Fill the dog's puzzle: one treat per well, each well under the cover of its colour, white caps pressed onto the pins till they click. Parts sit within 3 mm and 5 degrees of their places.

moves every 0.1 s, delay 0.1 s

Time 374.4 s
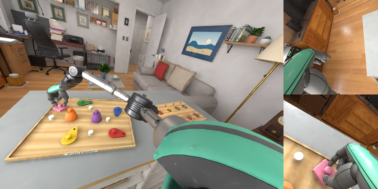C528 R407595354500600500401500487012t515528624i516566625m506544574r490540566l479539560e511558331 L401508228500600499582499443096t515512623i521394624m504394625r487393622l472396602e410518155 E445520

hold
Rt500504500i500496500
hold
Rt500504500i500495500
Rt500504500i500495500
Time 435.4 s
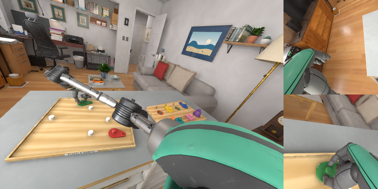C528 R426597372500600500538500592012t515528624i516566626m506543574r490540566l479539560e500562323 L401508228500600499582499443096t515512623i521394624m504394625r487393622l472396602e410518155 E445520

hold
Rt500501501i500497500
Rt500503501i500495500
Rt500504500i500495500
Rt500506500i500494500
Rt500506500i500494500
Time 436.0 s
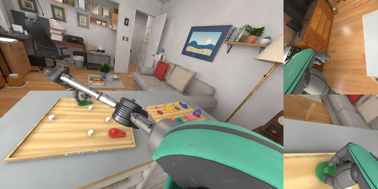C528 R427597372500600500538500592008t515530625i516562626m506543574r490540566l479539560e500562323 L401508228500600499582500443096t515512623i521394624m504394625r487393622l472396602e410518155 E445520

Rt500503499i500497499
Rt500506497i501493497m500500498r500500498l500500499
Rt501510496i502490496m500500497r500500497l500500497
R502498499l501500497
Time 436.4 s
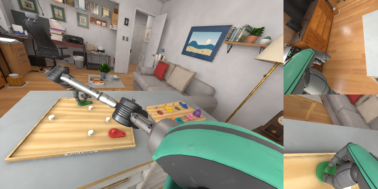C528 R427597372500600500538500592006t515531625i515561626m506544574r490540566l479539559e500562323 L401508228500600499582500443096t515512623i521394624m504394625r487393622l472396602e410518155 E445520

R502491499m500500497r500500497
R504482500m500500497r500500497l501501498
R516476505500495500500i501491497m500500497l500500498
R531475510499490500500m500500497r500500497l500500498
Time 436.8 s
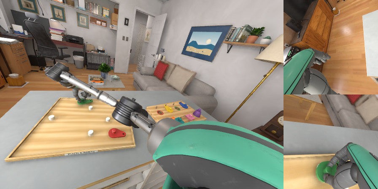C528 R427593372500600500538500592005t515532624i516560625m506544570r490540562l479539556e500560324 L401508228500600499582499443096t515512623i521394624m504394625r487393622l472396602e410518155 E445520

R545480515499484500500m500500497l500500498e547502524
R553485517500480501500m500500497r500501497l500501498
R557490517500478500500
R558491515500477500500m500500497r500501498l500501498
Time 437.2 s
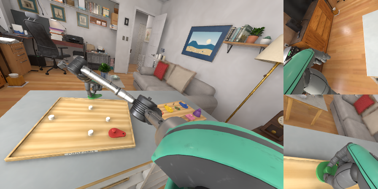C528 R440585377500600500522500598005t515532624i516560625m506544567r490540559l479540554e520561333 L401508228500600499582499443096t515512623i521394624m504394625r487393622l472396602e410518155 E445520

R558493513500478500500
R558494513500479500500m500501497r499501499
R558495513499480500500
R559496512499480500500e566463489
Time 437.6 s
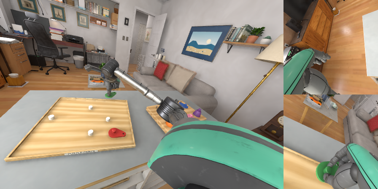C528 R464581383500600501490499599005t515532624i516560625m506544564r491541557l479541552e551558336 L402508228500600499582499443096t515512623i521394624m504394625r487393622l472396602e410518155 E445520

R560496511500481500500r500501499l500501499
R560495510500482501500
R559496509500483501500
R559496510500483501500e528453470
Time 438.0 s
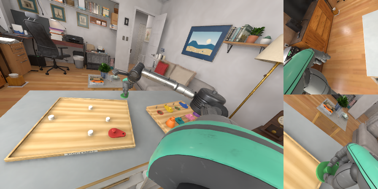C528 R490580389501600500459500591006t515532624i516560625m506545563r490542556l478542551e580534328 L401508228500600499582499443096t515512623i521394624m504394625r487393622l472396602e409518155 E445520

R560497510500484501500
R561499510500485501500
R561500509500486500500
R560500508500486500500
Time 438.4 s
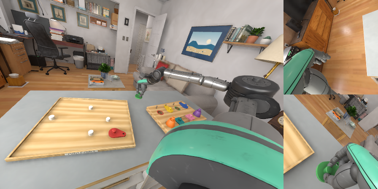C528 R511579393500600500441500581006t515532624i516560625m506545563r490542556l478542551e592517314 L401508228500600499582499443096t515512623i521394624m504394625r487393622l472396602e410518155 E445520

R559500506500486499500
R560501505500486499500
R560501505500487499500
R560502504500488500500
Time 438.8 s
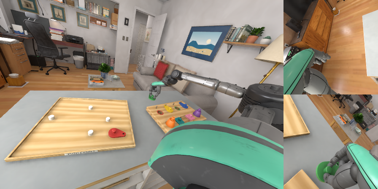C528 R536579396500600500426500568006t515532624i516560625m506545563r490542556l478542551e599520306 L401508228500600499582499443096t515512623i521394624m504394625r487393622l472396602e409518155 E445520

R559503503500488500500
R559503503500488499500
R559503502500489499500
R557504501500490499500
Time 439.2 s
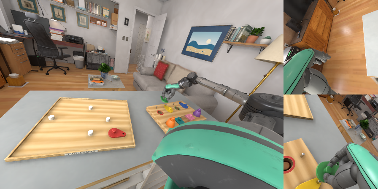C528 R564579399499600500415499552006t515532624i516560625m506545563r490542556l478542551e601526305 L401508228500600499582500443096t515512623i521394624m504394625r487393622l472396602e409518155 E445520

R552505499500492499500
R544506498500494499500
R532507498
R520507498499498500500
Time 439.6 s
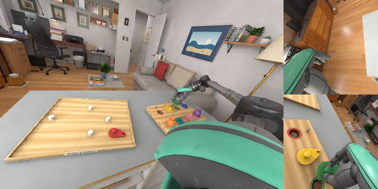C528 R583581399499600500409499542006t515532624i516560625m506545563r490542556l478542551e600530308 L401508228500600499582500443096t515512623i521394624m504394625r487393622l472396602e409518155 E445520

R510505499
hold
hold
hold
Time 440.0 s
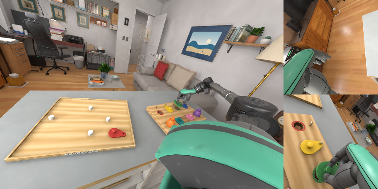C528 R590583399499600499408499540006t515532624i516560625m506545563r490542556l478542551e598532310 L401508228500600499582500443096t515512623i521394624m504394625r487393622l472396602e409518155 E445520

R501502499501499499500
R501505499501498499500
R501506499
R501507499
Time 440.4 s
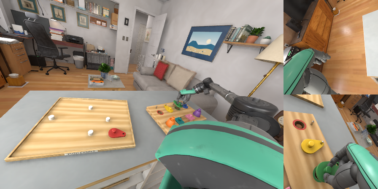C528 R590583399500600500408500539006t515532624i516560625m506545563r490542556l478542551e598532310 L401508228500600499582500443096t515512623i521394624m504394625r487393622l472396602e409518155 E445520

R501507499
R500507499
R501509499
R501511500
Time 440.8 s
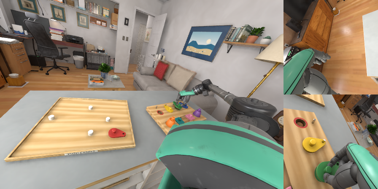C528 R590587399500600500408500538005t515532624i516560625m506545563r490542556l478542551e599533310 L401508228500600499582500443096t515512623i521394624m504394625r487393622l472396602e409518155 E445520

R501510500
R500508500
hold
hold
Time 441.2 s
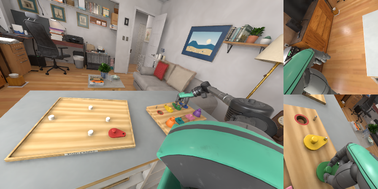C528 R591590399500600500408500538005t515532624i516560625m506545563r490542556l478542551e598534311 L401508228500600499582499443096t515512623i521394624m504394625r487393622l472396602e409518155 E445520

hold
R501501499t501505499i501495499
Rt499500500i500499500
Rt500499500i500501500
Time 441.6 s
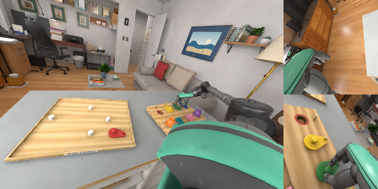C528 R590590399500600500408500538006t515532624i516560625m506545563r490542556l478542551e598534311 L401508228500600499582500443096t515512623i521394624m504394625r487393622l472396602e409518155 E445520

Rt500498500i500501500
Rt500498500i499502500
Rt500497500i499503500
hold
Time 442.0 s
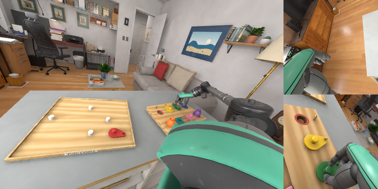C528 R590590399500600500408500538009t515529624i515562626m506545563r490542556l478542551e598534311 L401508228500600499582500443096t515512623i521394624m504394625r487393622l472396602e409518155 E445520

Rt500499500i500503500m500500502r500499501l500499501
Rr500497503
Rm500499507r500498506l501498505
R501496499m500499504l501499504
R501487499m500499507l501498504
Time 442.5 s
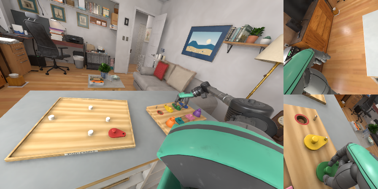C528 R590590399500600500408500538012t514528624i515566626m506544565r490540559l478540552e598534311 L401508228500600499582500443096t515512623i521394624m504394625r487393622l472396602e409518155 E445520

R492482493500497500500m500500505r500500502l500499504
R477485484500492500500m500500505r500500502l500500504
R465490475500485500500r500500502
R458493470500479500500r500500502
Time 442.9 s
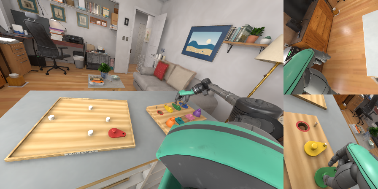C528 R586584396500600500406500533012t514528624i515566626m506543573r490540563l478539558e600532308 L401508228500600499582500443096t515512623i521394624m504394625r487393622l472396602e409518155 E445520

R455496468500475501500m500500501r500500502e502494496
R454498468499473501500
R455499467499471500500
R455499467500471500500
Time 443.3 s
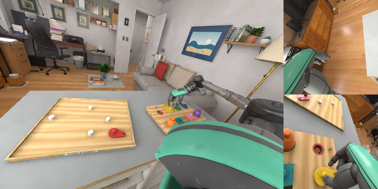C528 R568582383500600500400500501012t514528624i515566626m506543574r490540565l478539559e603529303 L401508228500600499582500443096t515512623i521394624m504394625r487393622l472396602e409518155 E445520

R454499468500471501500
R454500468499471501500
R454501468499471501500
R454501468499471500500
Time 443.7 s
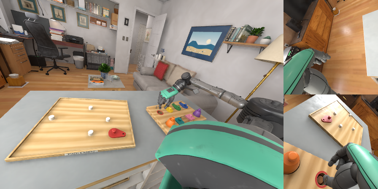C528 R551582371500600501406501465012t514528624i515566626m506543574r490540566l478540559e602529305 L401508228500600499582499443096t515512623i521394624m504394625r487393622l472396602e409518155 E445520

R454501468500471500500
R454502467500471500500
R455502467499471501500
R455502468499471501500
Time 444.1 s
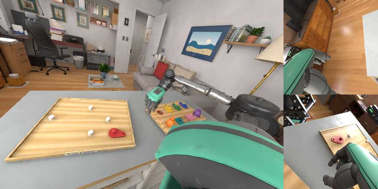C528 R529582356501600501433501426012t514528624i515566626m506543574r490540566l478540559e597531312 L401508228500600499582500443096t515512623i521394624m504394625r487393622l472396602e409518155 E445520

R455503468500472500500
R454504468500472500500
R455505468500472500500
R455505468500472501500
